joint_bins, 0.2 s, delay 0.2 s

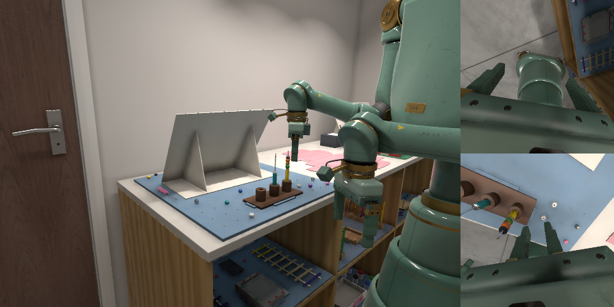R joints 4 -5 5 107 120 141 -42, 353 -247 925, 0 0 -100, -33 -94 0, 26. L joints 5 0 -27 91 40 -115 65, 334 100 848, 0 0 -100, 0 -100 0, 110. Torso joints 494. Base. Camera 657 617 1142, -9 -97 -23, -100 10 0

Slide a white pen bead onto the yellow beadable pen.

126 131 131 127 136 123 159 60 128 128 128 128 128 127 128 255 128 128 128 128
